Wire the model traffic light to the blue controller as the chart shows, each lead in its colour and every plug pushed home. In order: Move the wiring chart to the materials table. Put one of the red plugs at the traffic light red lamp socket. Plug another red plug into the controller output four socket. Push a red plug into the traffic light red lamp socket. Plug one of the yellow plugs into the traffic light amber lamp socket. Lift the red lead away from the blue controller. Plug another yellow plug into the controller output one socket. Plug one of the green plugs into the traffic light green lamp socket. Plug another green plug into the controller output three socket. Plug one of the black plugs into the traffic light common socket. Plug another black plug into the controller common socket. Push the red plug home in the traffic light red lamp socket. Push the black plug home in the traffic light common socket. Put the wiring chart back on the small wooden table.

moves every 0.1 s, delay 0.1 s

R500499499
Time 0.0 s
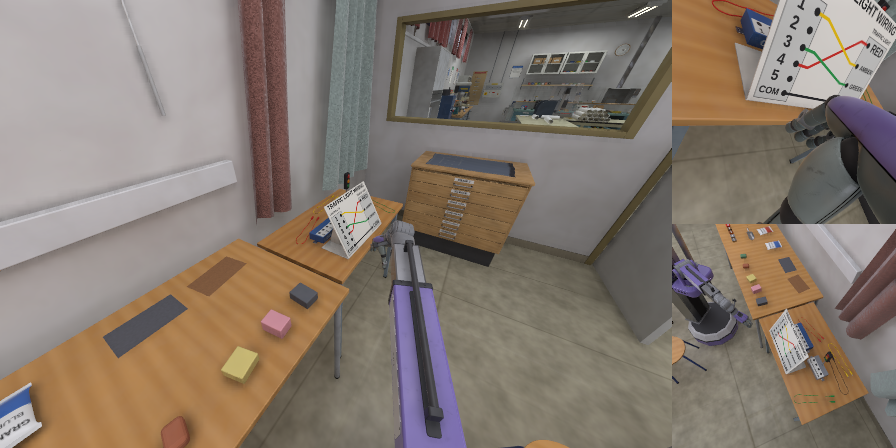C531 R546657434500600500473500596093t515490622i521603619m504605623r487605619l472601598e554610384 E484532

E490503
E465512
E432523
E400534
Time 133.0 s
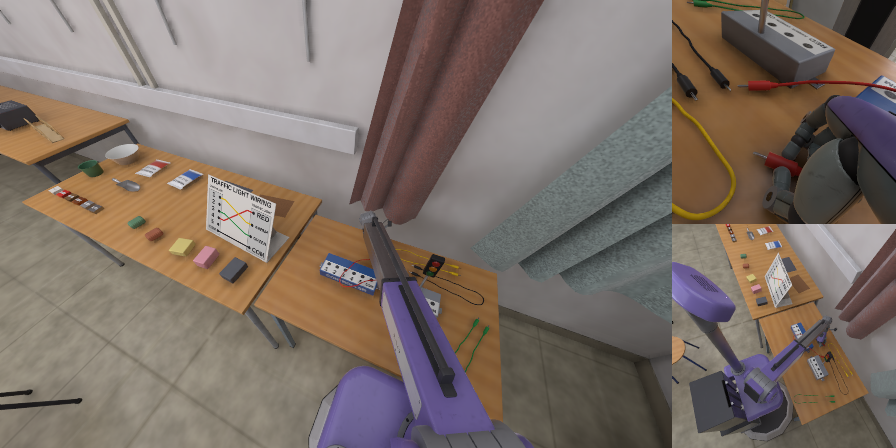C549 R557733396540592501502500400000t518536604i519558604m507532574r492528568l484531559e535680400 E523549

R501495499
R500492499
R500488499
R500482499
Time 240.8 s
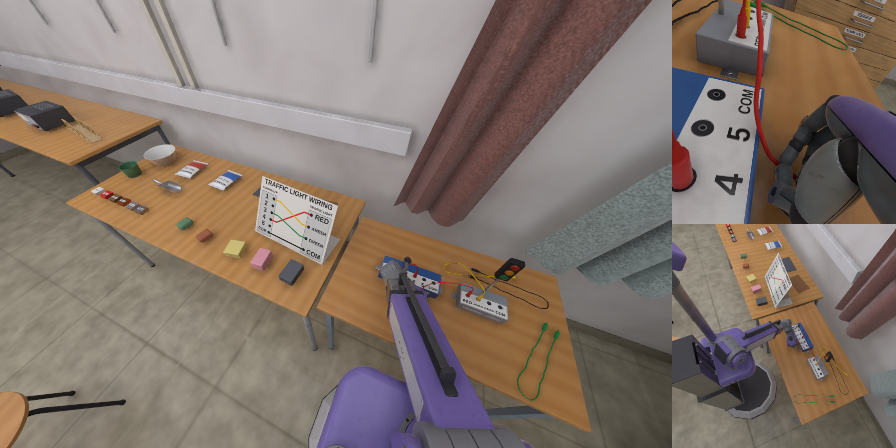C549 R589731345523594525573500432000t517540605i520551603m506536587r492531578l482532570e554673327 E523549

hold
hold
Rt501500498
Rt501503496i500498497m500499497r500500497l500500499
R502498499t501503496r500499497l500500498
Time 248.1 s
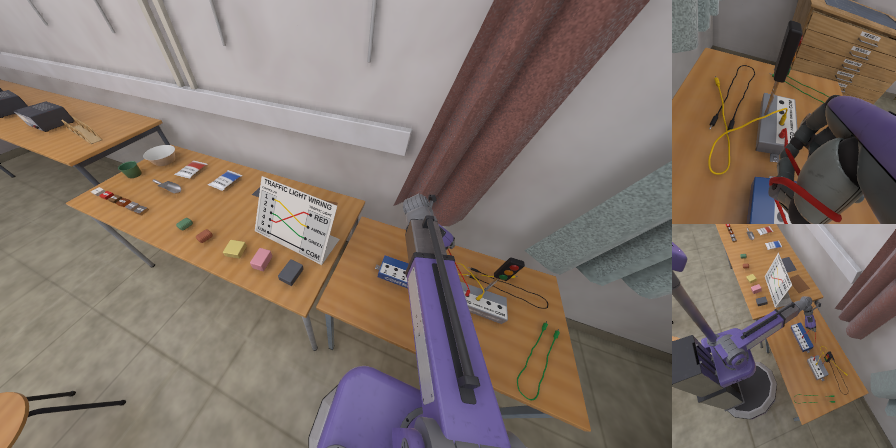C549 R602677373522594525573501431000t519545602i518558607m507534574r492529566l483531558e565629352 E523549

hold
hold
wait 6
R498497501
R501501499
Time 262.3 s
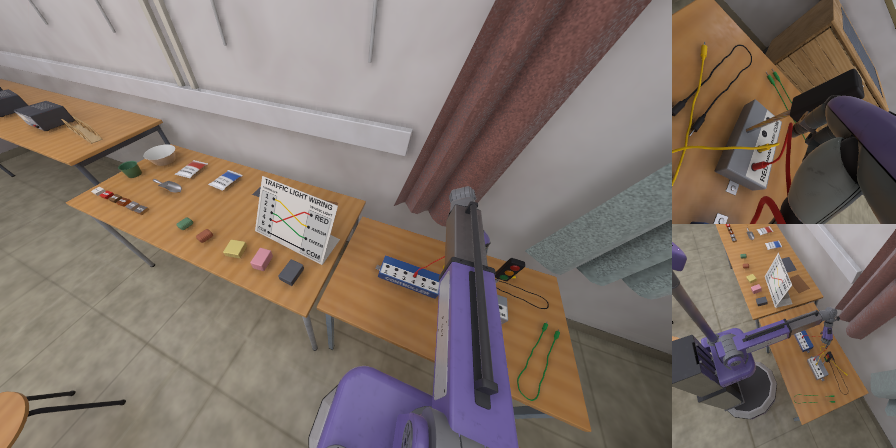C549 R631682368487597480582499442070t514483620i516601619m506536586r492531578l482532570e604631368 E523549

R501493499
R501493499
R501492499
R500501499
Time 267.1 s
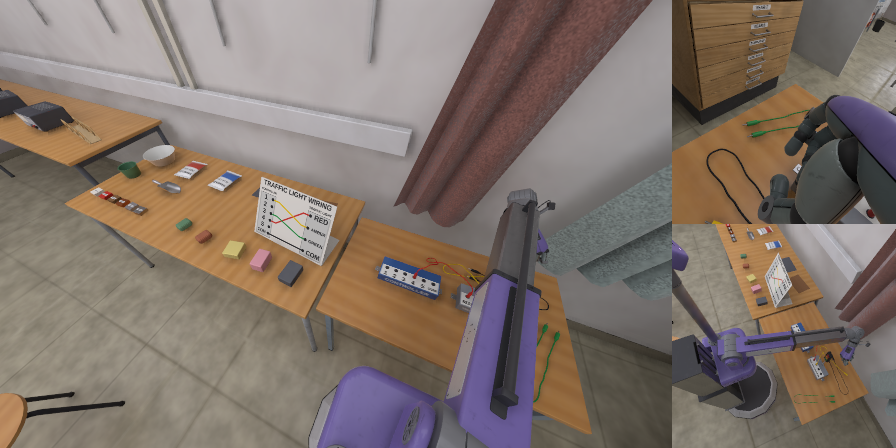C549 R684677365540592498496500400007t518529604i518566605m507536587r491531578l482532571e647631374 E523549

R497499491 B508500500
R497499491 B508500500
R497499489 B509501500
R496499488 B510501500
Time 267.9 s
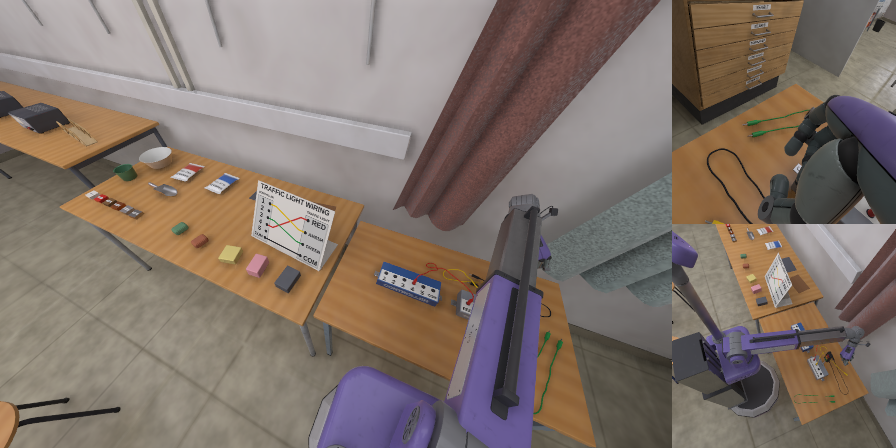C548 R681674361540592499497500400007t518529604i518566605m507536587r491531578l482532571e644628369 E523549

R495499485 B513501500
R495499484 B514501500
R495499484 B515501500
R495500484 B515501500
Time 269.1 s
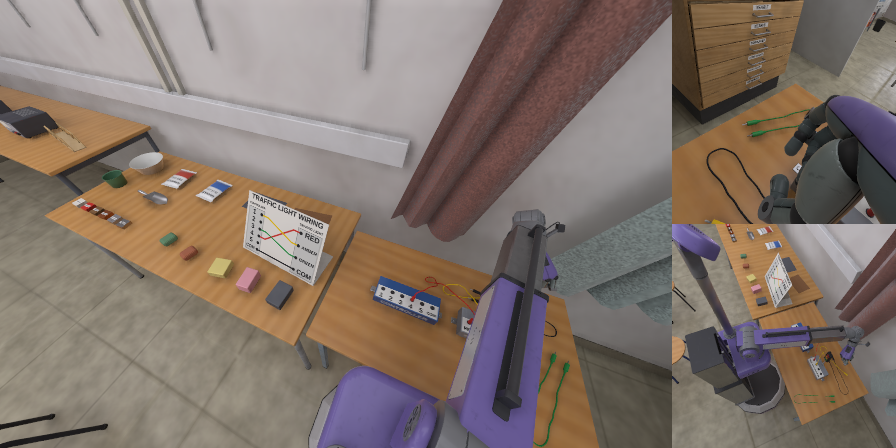C549 R676675342540591499497500400007t518529604i518566605m507536587r491531578l482532571e638629351 E523549

R494499480 B518502500
R494500481 B518502500
R493499481 B518501500
R493499480 B518501500
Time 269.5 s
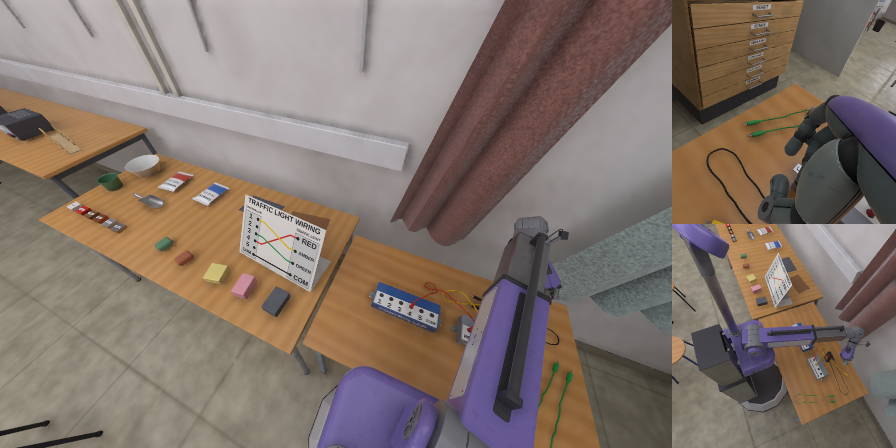C550 R674678328540592498496500400007t518529604i518566605m507536587r491531578l482532571e636631338 E523549

R494499481 B517501499
R494499481 B517502499
R494499481 B518502500
R494500481 B518501500
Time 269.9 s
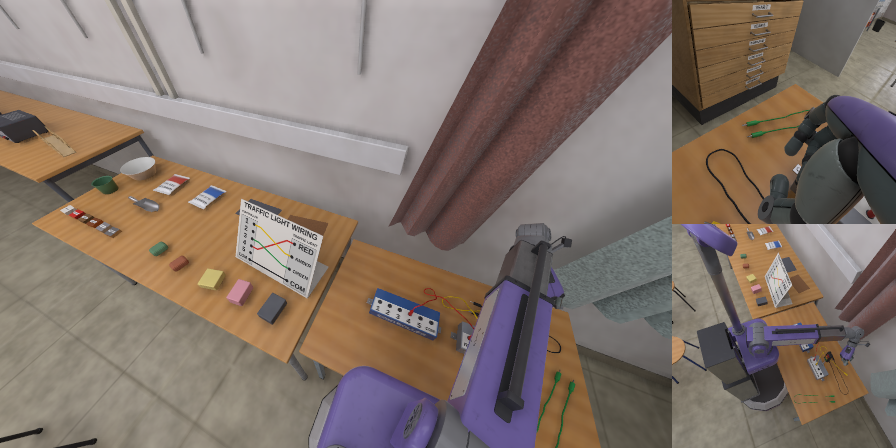C548 R670674329540592499497500400007t518529604i518566605m507536587r491531578l482532571e631628338 E523549

R494499481 B517501500
R494499481 B517501500
R493499482 B517501500
R494500483 B516501500
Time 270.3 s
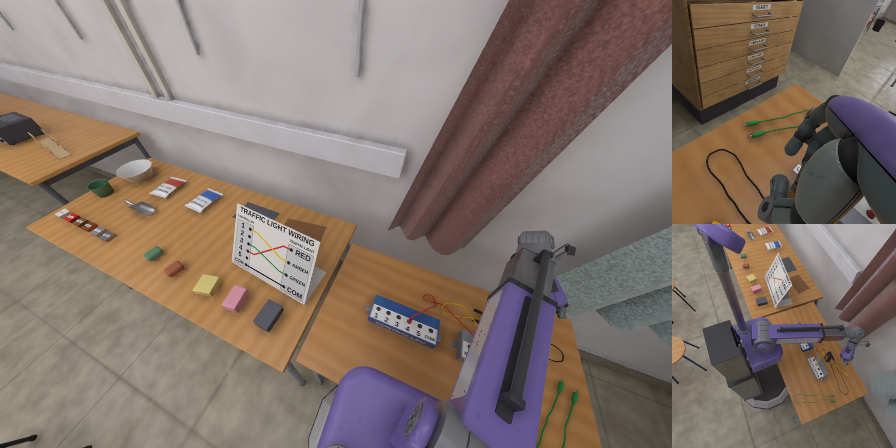C549 R668679319540592499496500400007t518529604i518566605m507536587r491531578l482532571e629632329 E523549

R495500483 B515502500
R495499483 B515502500
R495499484 B515501500
R495499485 B514501500
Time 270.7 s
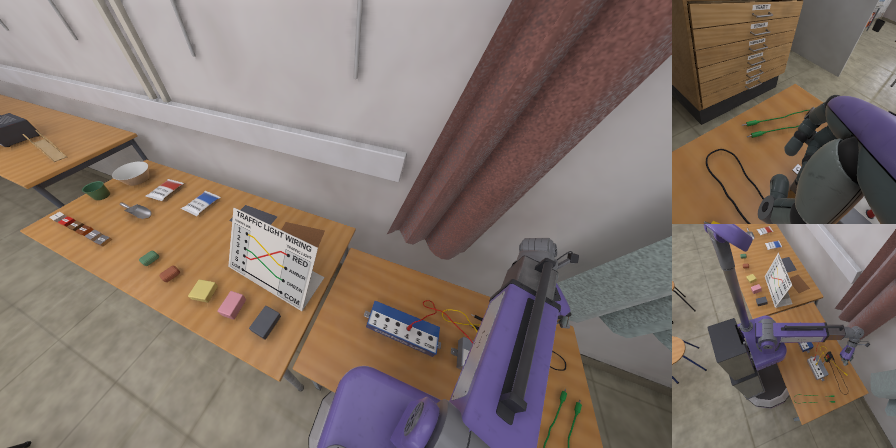C548 R665675313540592498496500400007t518529604i518566605m507536587r491531578l482532571e626629324 E523549

R495500485 B513501500
R495499486 B512501500
R496500487 B512501500
R496500488 B512501500
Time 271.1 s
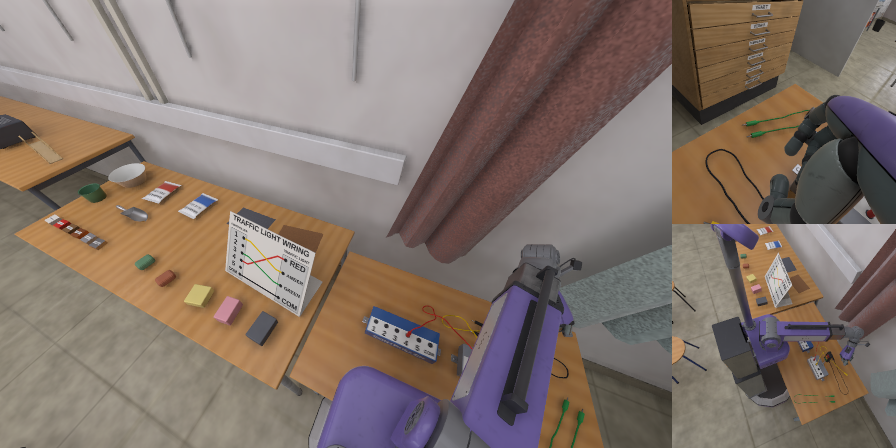C549 R664677307540592498496500400007t518529604i518566605m507536587r491531578l482532571e624630317 E523549

R496500488 B511501500
R496499489 B510501500
R497499489 B509500500
R497499490 B508500500
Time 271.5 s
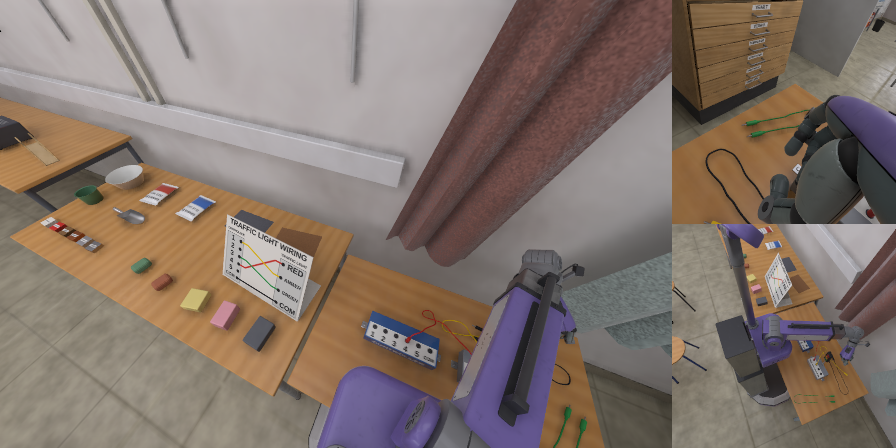C549 R665672302540592498496500400007t518529604i518566605m507536587r491531578l482532571e625625313 E523549

R498500491 B507501500
R497499492 B507501500
R497499494 B506500500
R498500495 B505500500
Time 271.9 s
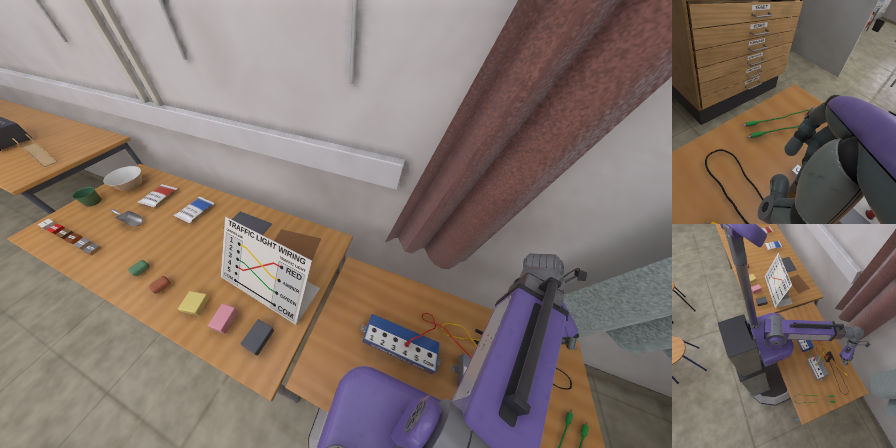C549 R661677296540592498495500400007t518529604i518566605m507536587r491531578l482532571e621630307 E523549

R499500495 B504501500
R499499496 B503501500
R499499497 B502500500
B502500500
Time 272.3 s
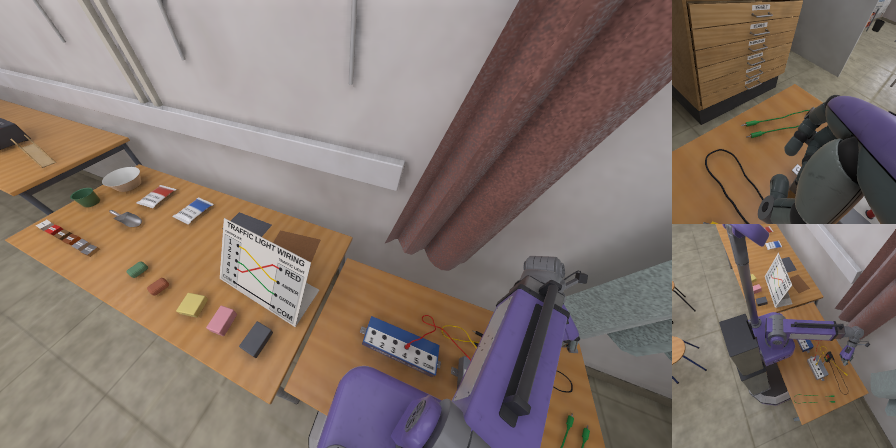C549 R664679300540592499497500400007t518529604i518566605m507536587r491531578l482532571e623632310 E523549

hold
hold
hold
R502507501
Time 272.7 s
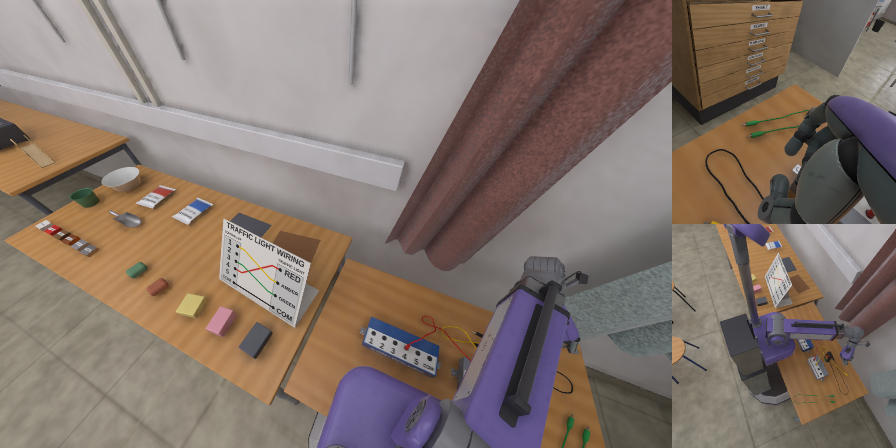C549 R664679299540592499497500400007t518529604i518566605m507536587r491531578l482532571e623632309 E523549

R504516502
R507527505500499500500
R508533506
R509538507499499500500
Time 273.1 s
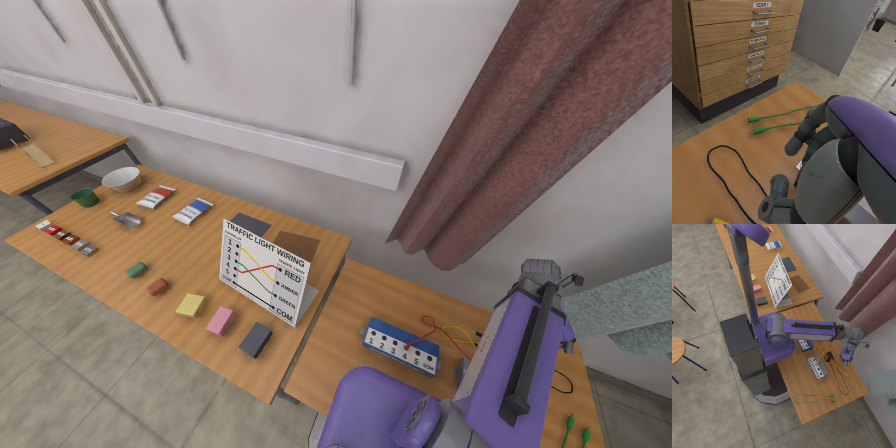C549 R665685300540592499498500400007t518529604i518566605m507536587r491531578l482532571e625637311 E523549

R509539506499498500500
R509539506
R509539506
R509539506500499499500
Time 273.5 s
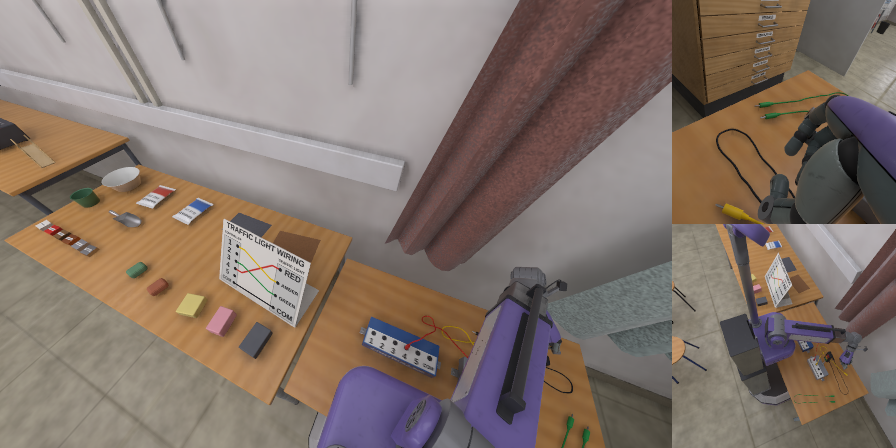C549 R669700303541591498500498400007t518529604i518566605m507536587r491531578l482532571e628650314 E523549

R509539506500498499500
R509538505
R509538503501498500500
R511538501
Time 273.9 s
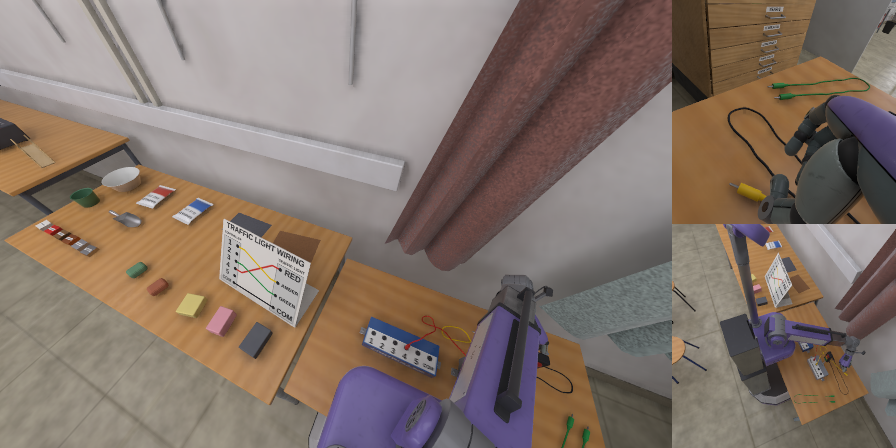C549 R672716305542591499501498400007t518529604i518566605m507536587r491531578l482532571e631663317 E523549

R512536499501499501500
R512530498
R510521497502499502500
R506511498
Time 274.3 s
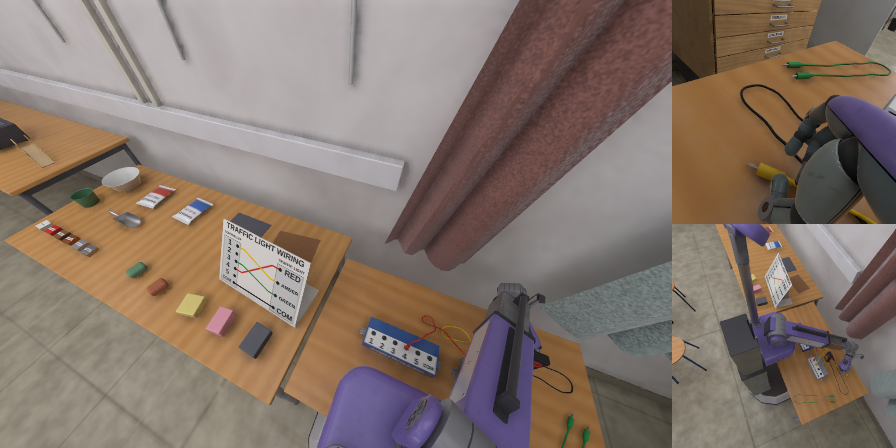C549 R677730305541591500503499400007t518529604i518566605m507536587r491531578l482532571e636675317 E523549

hold
R500500499
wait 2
R500501499
R500503499
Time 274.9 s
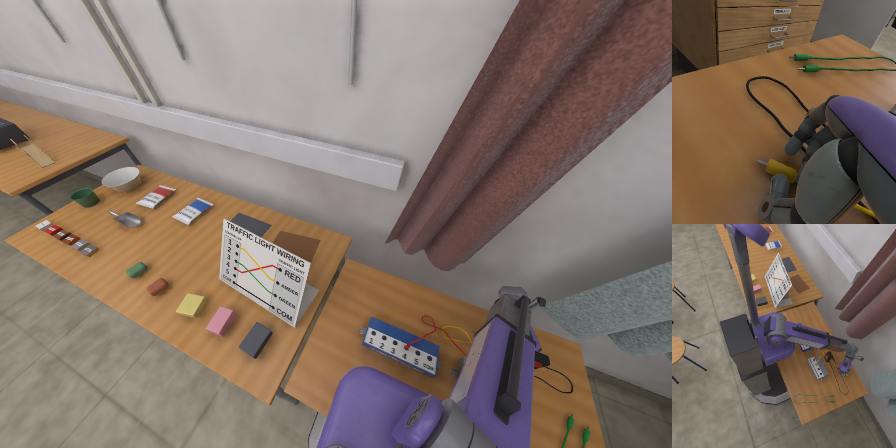C549 R678733305540592502503500400007t518529604i518566605m507536587r491531578l482532571e637677316 E523549

R499504499499501499500
R499504499
R500503499500500500500
R500503499
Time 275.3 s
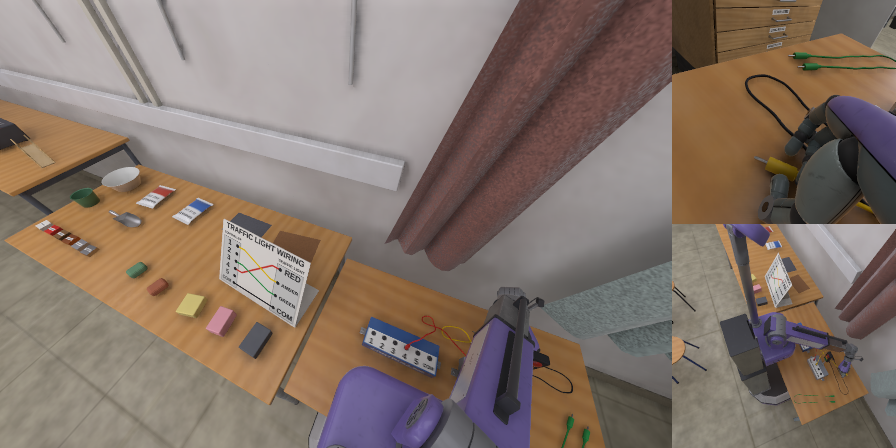C549 R678734305540591501503499400007t518529604i518566605m507536587r491531578l482532571e637679317 E523549

R500502499
R500502500
hold
hold
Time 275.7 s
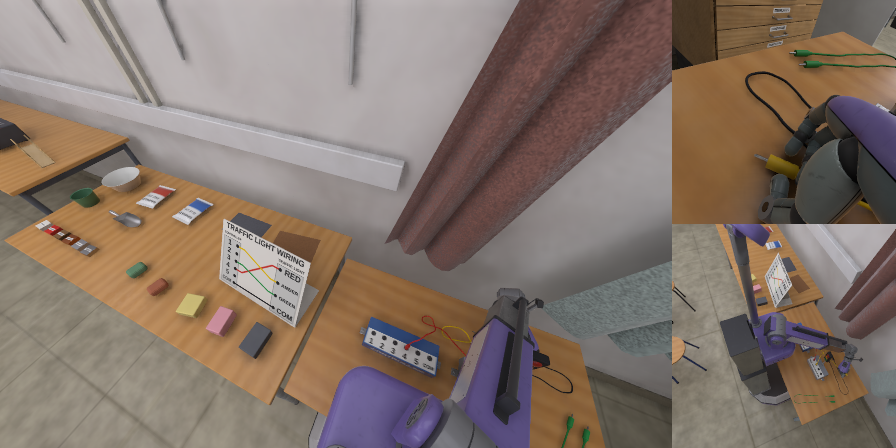C549 R678735305540592501503500400007t518529604i518566605m507536587r491531578l482532571e637680316 E523549

hold
hold
hold
R499500500
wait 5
R500500500
Ri499501501
hold
hold
Rt500503500i500497500
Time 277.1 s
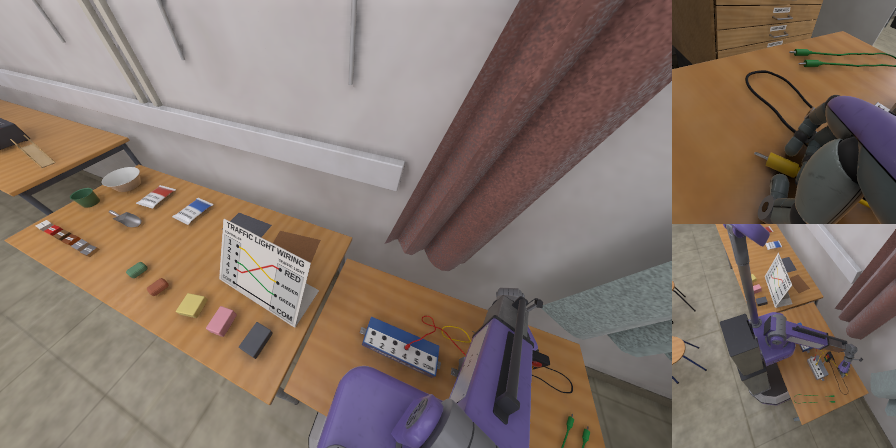C549 R678735305540592501503500400007t518529604i518566605m507536587r491531578l482532571e637680316 E523549

Rt500505500i501495499
hold
Ri501495499
Ri501496499
Rt500501500i501496499
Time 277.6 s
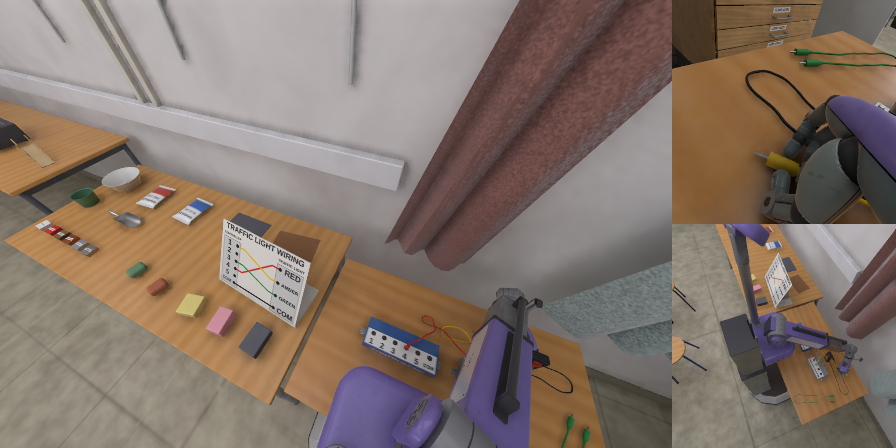C549 R678736305540592501503500400001t518533604i519562604m507536587r491531578l482532571e637680316 E523549

Rt499502500i500496499
Rt500500499i500499499m500500499l501500500
Rt500502498i500498499m500499496r501499496l501500497
Rm500498496l502499496
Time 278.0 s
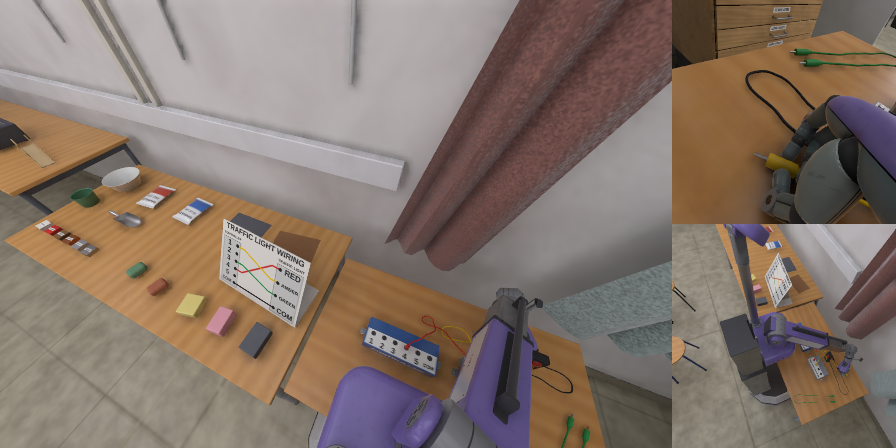C549 R678736305540592501503500400000t518534604i519558604m507536587r491531578l482532571e637680316 E523549

R500500500t500503499i500497499m500498496r500499496
R500501500m500498496r500499496l502499496
Ri501496499m500498496r500499496
R500501499m500499496r500499496l501500497
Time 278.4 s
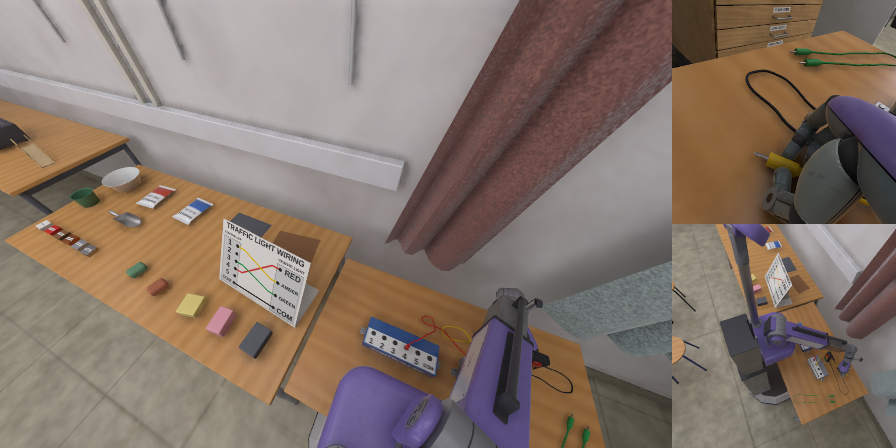C549 R678736305540592501503500400000t518535603i519559604m507534582r492530575l483531566e637680317 E523549

Rm500499496r500499496l501500498
hold
Ri500496498m500500497r500500497l500501498
hold
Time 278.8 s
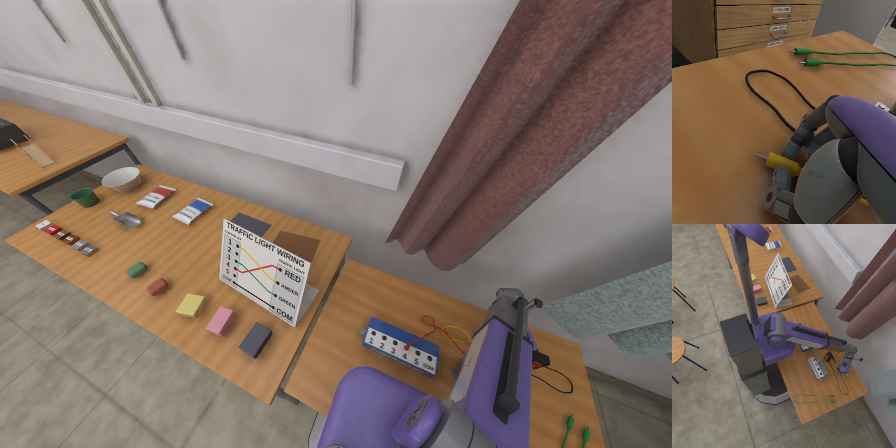C549 R678736305540592501503500400000t518536603i519558604m507533577r492529570l483531562e637680316 E523549

hold
R500498500r500500497l501500500
R501495500
R501491500
R500487500
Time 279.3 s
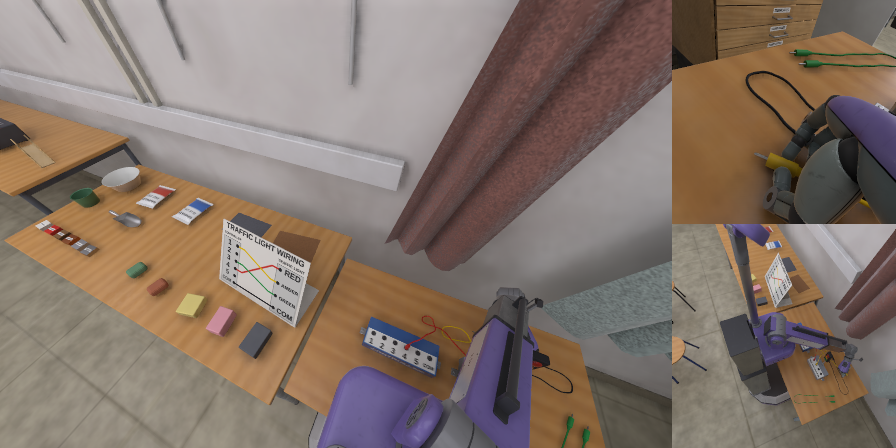C549 R678735305540592501503500400000t518536604i519558604m507533576r492529568l483531561e637680317 E523549

R497484506500501501500
R494481513500501503500
R490471520501502506500
R485462522503502509500
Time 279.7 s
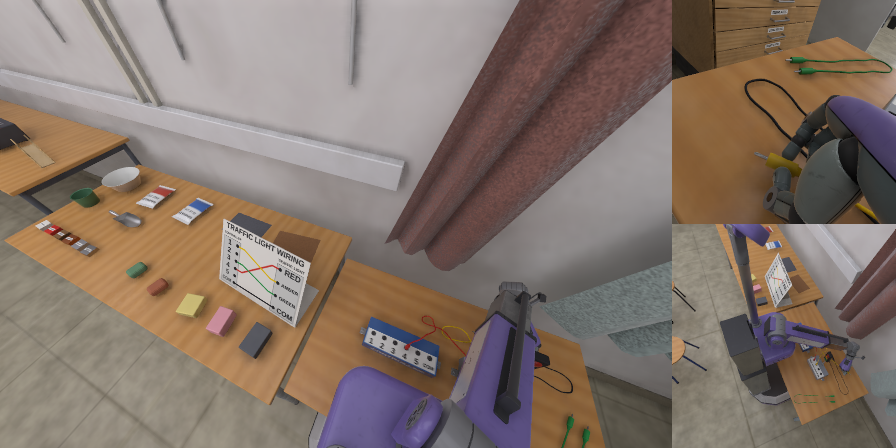C549 R677728308538593501502500400000t518536604i519558604m507533576r492529568l483531560e637674319 E523549

R480455519506503512500
R475455513507503514500
R469458509508503515500
R463463507508503515500
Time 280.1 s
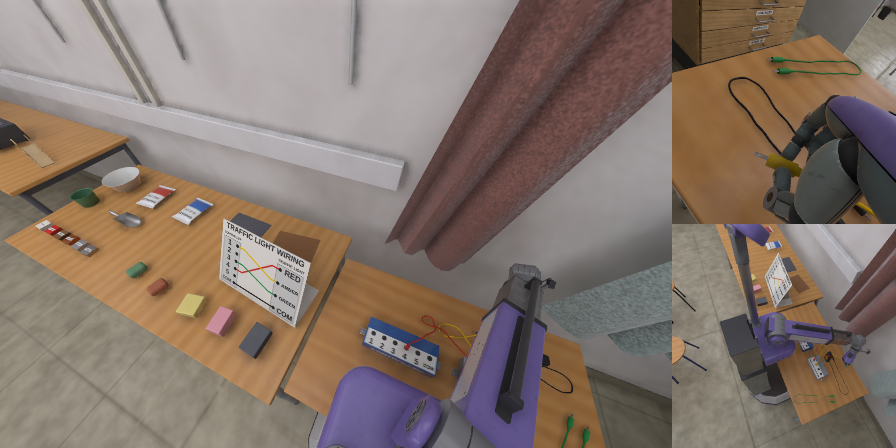C549 R668712315523597506498507400000t518536604i519558604m507533576r492529568l483531560e637658322 E523549

R457470507508503515500
R453476509508503514500
R450482511508503514500
R450486512508503513500
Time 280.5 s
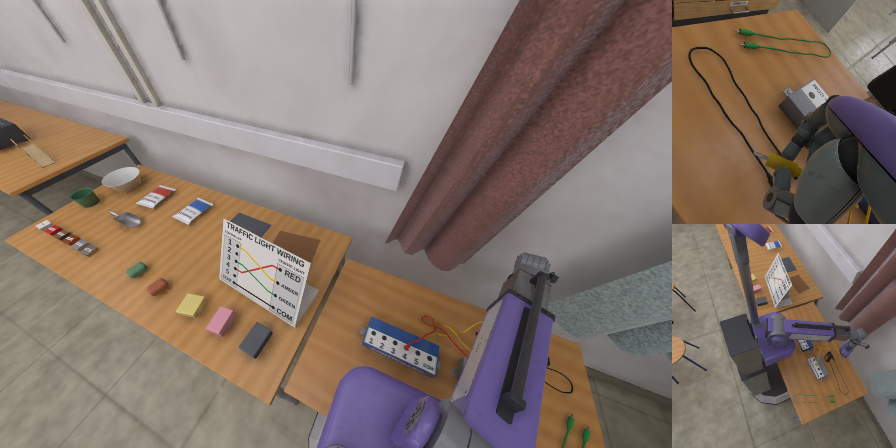C549 R651701319505599516492516402000t518536604i519558604m507533576r492529568l483531560e631644320 E523549

R449489513507503513500
R449492514507503513500
R449495515506503514500
R450497517507503514500
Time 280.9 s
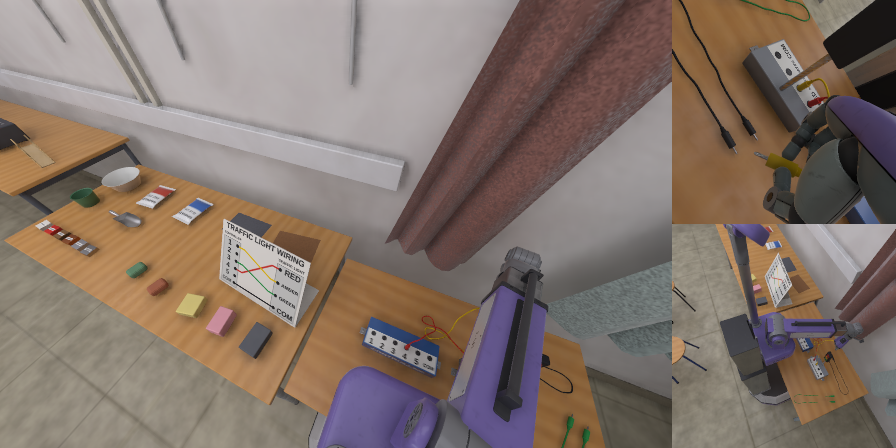C549 R630697324490596525485523404000t518536604i519558604m507533576r492529568l483531560e621638320 E523549

R450498518507502513500
R450498518507502513500
R450498519506502513500
R450498519506502513500
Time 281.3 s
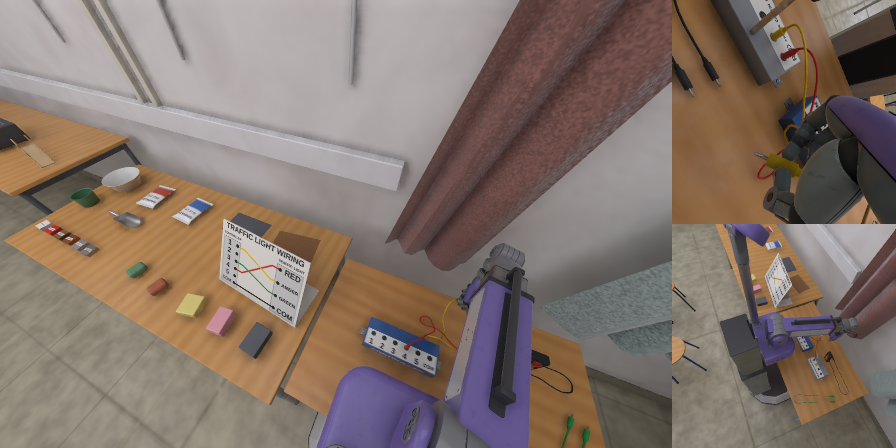C549 R611696331476591533478528407000t518536604i519558604m507533576r492529568l483531560e612638321 E523549

R450498520506502513500
R450498519507503513500
R451498519507503512500
R451497519507503512500
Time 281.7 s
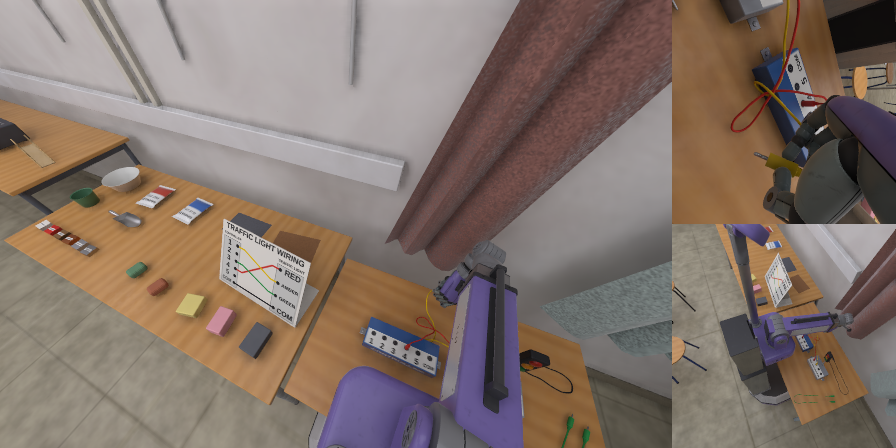C549 R591695339463584540470531410000t518536604i519558604m507533576r492529568l483531560e603639323 E523549

R451496520506502513500
R451496520506502513500
R451496520506502512500
R452496519506503512500
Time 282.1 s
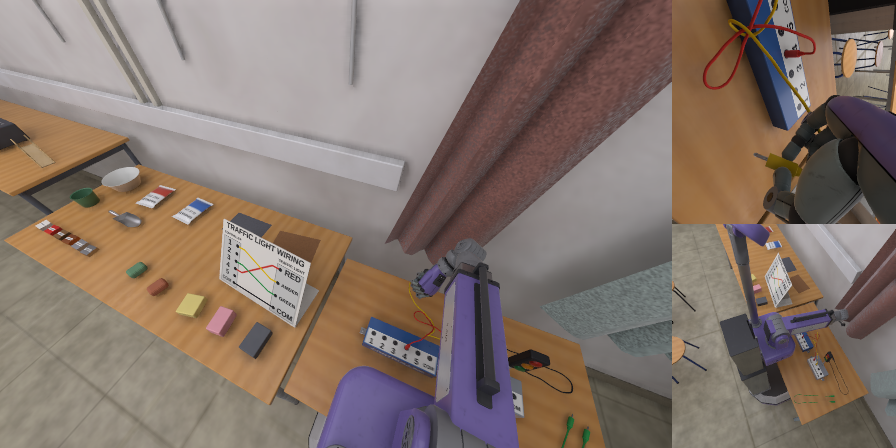C549 R571694347453574547463532413000t518536604i519558604m507533576r492529568l483531560e594640325 E523549

R459496515506502510500
R469497511505502508500
R483498506503501505500t500503499
hold
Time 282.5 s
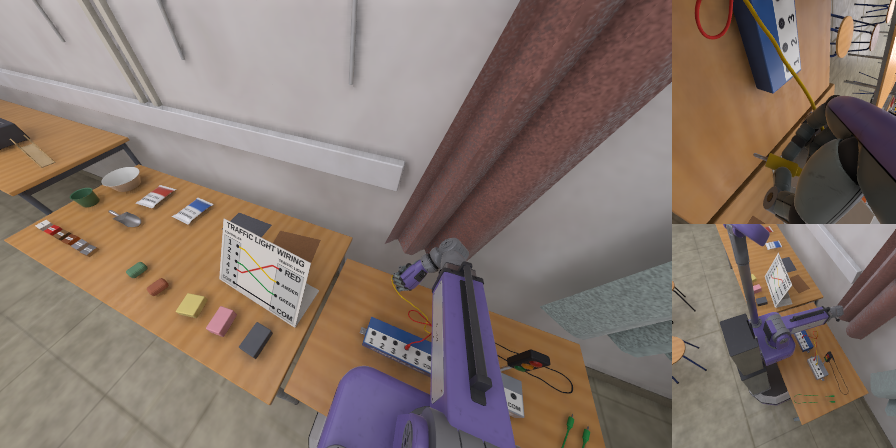C549 R556692353446565553457533416000t518536604i519558604m507533576r492529568l483531560e585642327 E523549

hold
R500499499500500501500
hold
hold
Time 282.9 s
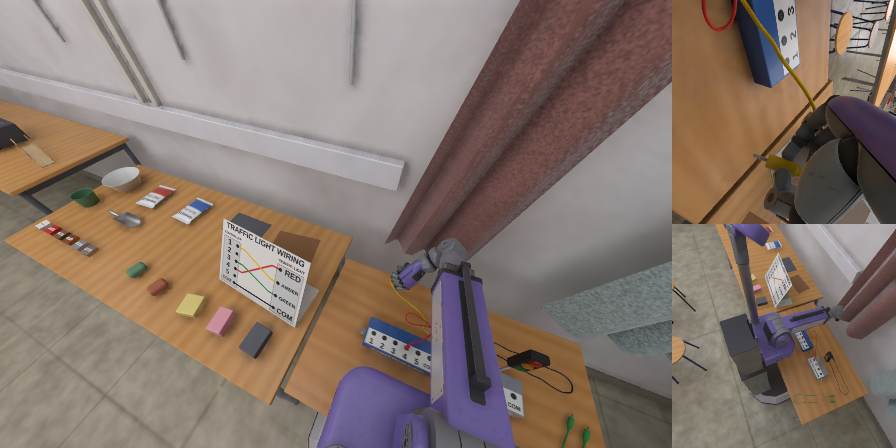C549 R556692353445564553456532416000t517536604i519558604m507533576r492529568l483531560e584643327 E523549

hold
R501500500
hold
R501499501 B498500500
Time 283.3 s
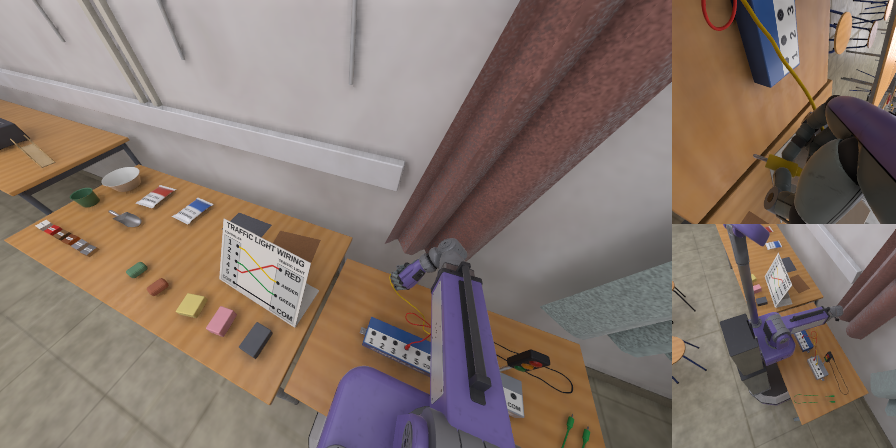C549 R556692354445564553456532416000t517536604i519558604m507533576r492529568l483531560e585643327 E523549

R502499502 B497500500
R502499503 B496499500
R502499504 B496499500
R502499504 B495499500
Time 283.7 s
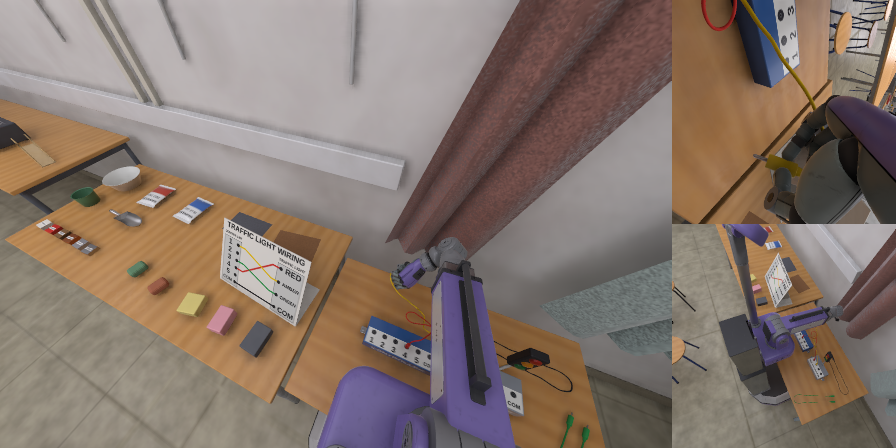C549 R556692354445564553456532416000t517536604i519558604m507533576r492529568l483531560e585643328 E523549

R502499505 B494500500
R503499507 B493500500
R503499508 B492499500
R503500508 B492499500
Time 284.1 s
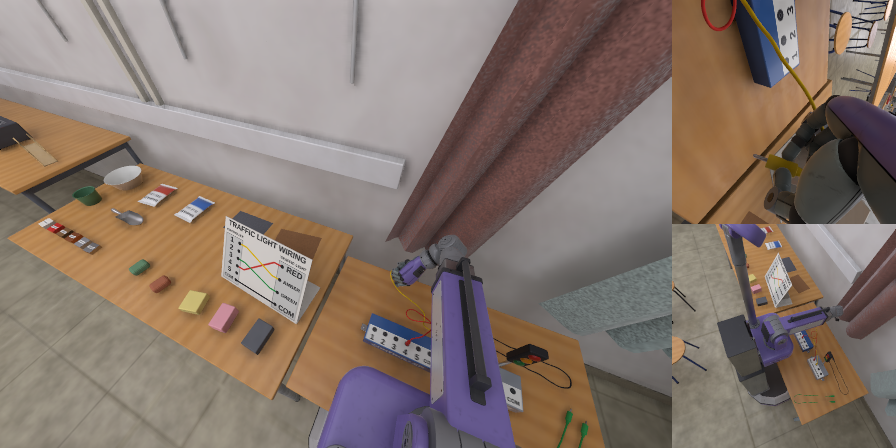C549 R555690354446564554455532417000t517536604i519558604m507533576r492529568l483531560e583641327 E523549

R503499508 B491499500
R503499510 B490499500
R504499511 B489499500
R504500511 B489499500
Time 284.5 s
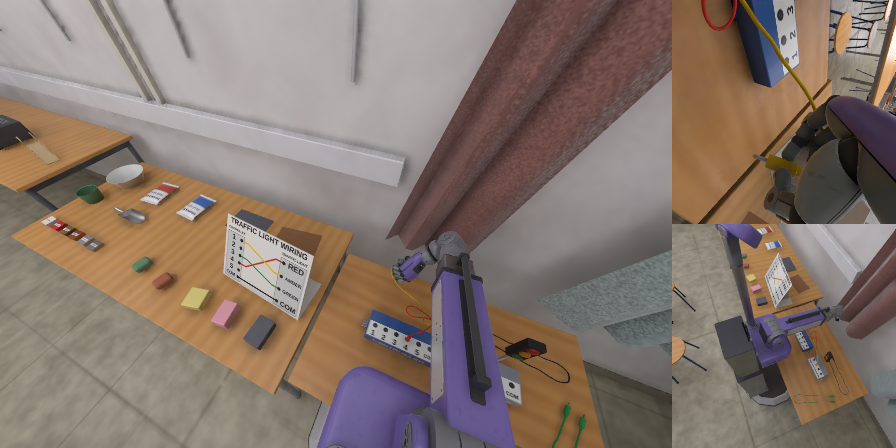C550 R554690356446564555454532417000t517536605i519558604m507533576r492529568l483531560e583641329 E523549

R504500512 B488498500
R505499512 B487498500
R505499513 B486498500
R505499513 B486499500
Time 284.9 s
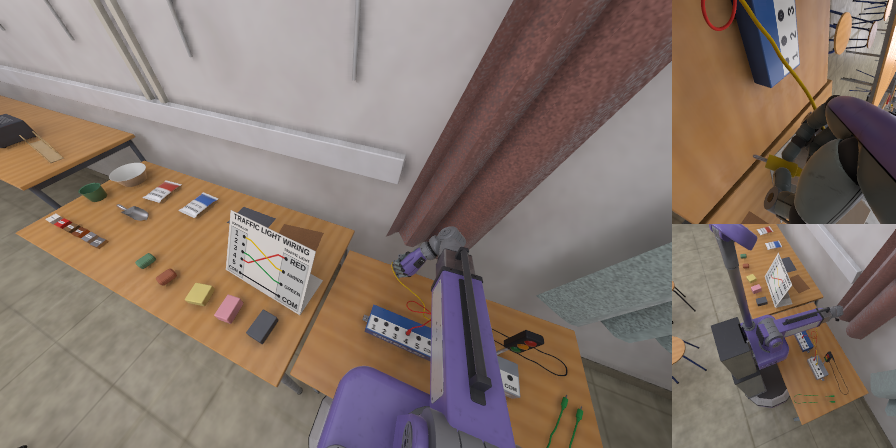C549 R554690364445564553456532416000t517536605i519558604m507533576r492529568l483531560e583642337 E523549

R505499515 B485499500
R505499515 B485498500
R505499515 B485498500
R506499515i501496498 B485498500
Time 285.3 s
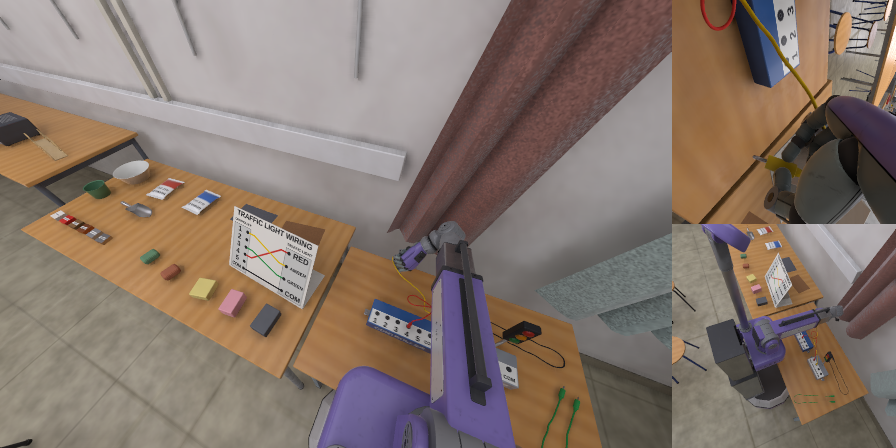C549 R559689369446564554455532417000t517536604i519557604m507533576r492529568l483531560e588641342 E523549

R505499516 B484498500
R506499517 B483498501
R506499517t500503498 B483498501
R506499517 B483498500
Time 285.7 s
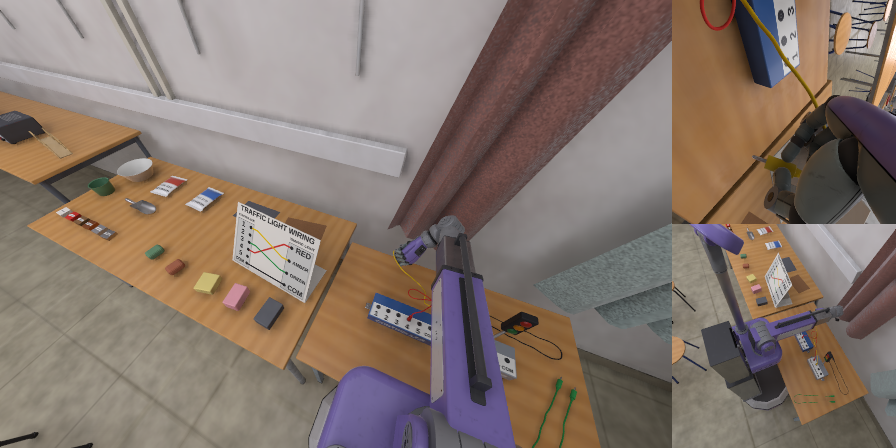C549 R562690376445564553456532416000t518536605i519557604m507533576r492529568l483531560e591642349 E523549

R506499517 B483498500
R506499518r499500500l500500502 B482498500
R506499518m500500501 B482498500
R506499518m500500502r500500501l500500503 B482498500
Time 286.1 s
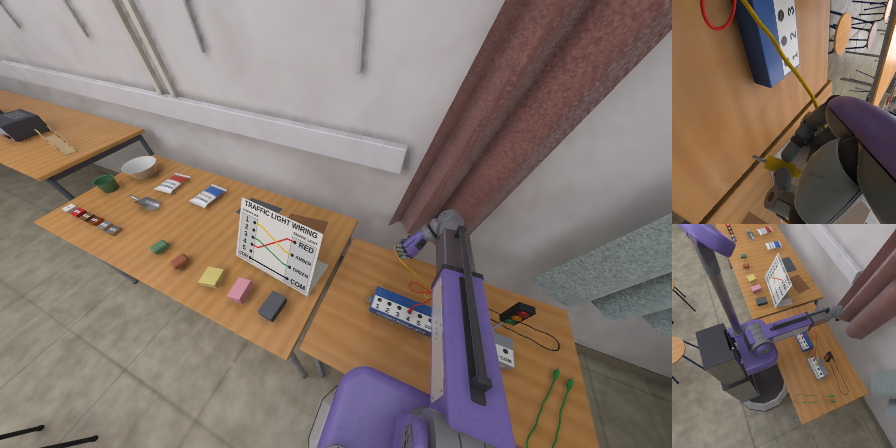C548 R561688384445564554456532416000t517536605i519557604m507533576r492529568l483531561e590640357 E523549

R506499518 B482498500
R506499517 B482498500
R506499517 B482498500
R506499518 B482498500
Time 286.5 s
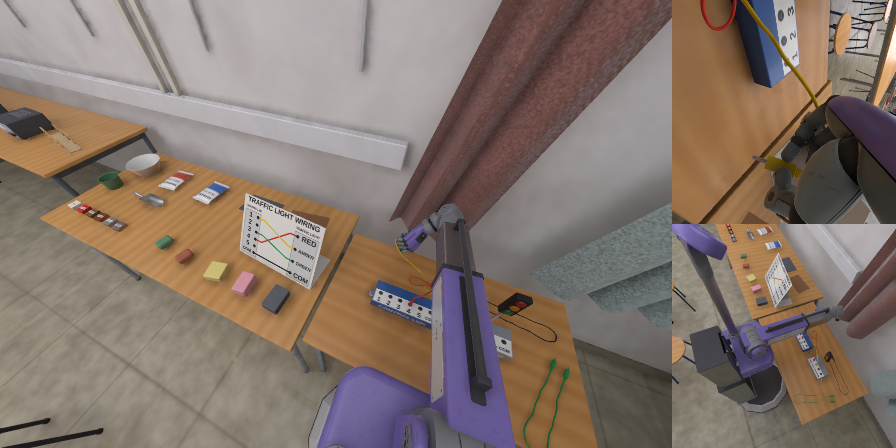C549 R567689390446564554455532417000t517536605i519557604m507533577r492529570l483531563e595641363 E523549

R506499518 B483498500
R506499517 B483498500
R506499517 B483498500
R506499517 B483498500
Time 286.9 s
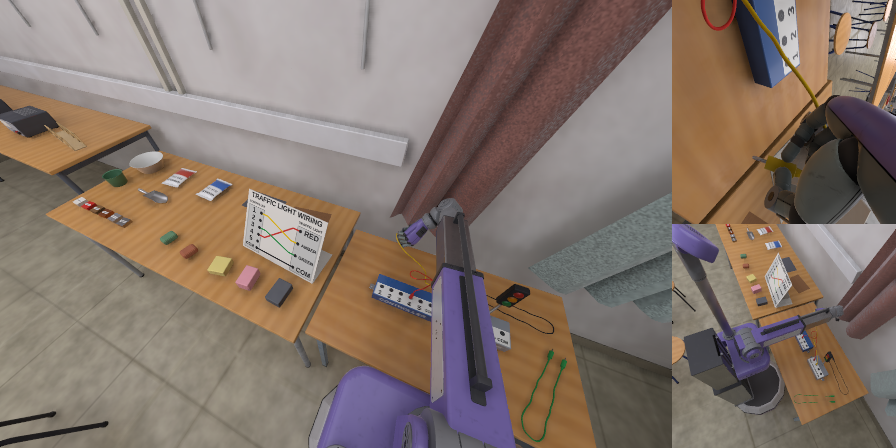C549 R568691397445564554456532416000t517536605i519557604m507533577r492529570l483531563e597643370 E523549

R506499516 B484498500
R506499516 B484498500
R505498516 B484498500
R505498515 B484499500
